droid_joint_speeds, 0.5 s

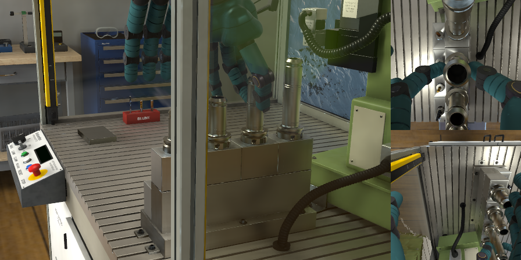R joints -25 29 -12 107 -18 51 -64, 617 -85 411, 0 0 -100, 0 100 0, 202, tips 0 -119 232, 37 116 235, 0 116 235, -37 116 235. L joints -29 51 -28 88 -6 26 105, 878 76 324, 38 1 -93, 0 -100 -1, 37, tips 0 35 231, 37 -124 232, 0 -30 234, -37 -124 232. Torso joints 305. Camera 277 -988 602, 38 88 -28, 92 -39 1

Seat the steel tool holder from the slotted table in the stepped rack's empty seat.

[0.00, 0.00, 0.00, 0.00, 0.00, 0.00, 0.00, 0.00, 0.000, 0.000, 0.000, 0.000, 0.000, 0.000, 0.000, 0.000, 0.000, 0.000, 0.000, 0.000, 0.00, 0.00, 0.00, 0.00, 0.00, 0.00, 0.00, 0.78, 0.000, 0.009, -0.001, 0.000, 0.000, 0.000, 0.000, -0.008, 0.001, 0.000, 0.000, 0.000, 0.000]
